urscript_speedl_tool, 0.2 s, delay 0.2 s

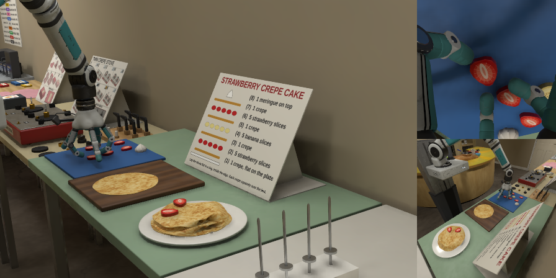R -407 519 1818, 0 100 0, 76 0 65, 52, tips 0 -34 134, 113 -37 129, 20 27 134, -20 28 135, -113 -37 130. Base. Camera 544, -2 26 97, 100 6 0

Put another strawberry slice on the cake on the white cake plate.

speedl(in_tool([-0.010, 0.002, 0.001, 0.00, 0.00, 0.00]), a=5)
rq_move(171)
set_thumb([0.000, 0.000, 0.000])
set_index([0.000, 0.000, 0.000])
set_middle([0.000, 0.000, 0.000])
set_ring([0.000, 0.000, 0.000])
set_little([0.000, 0.000, 0.000])
set_base([0.000, 0.000, 0.00])
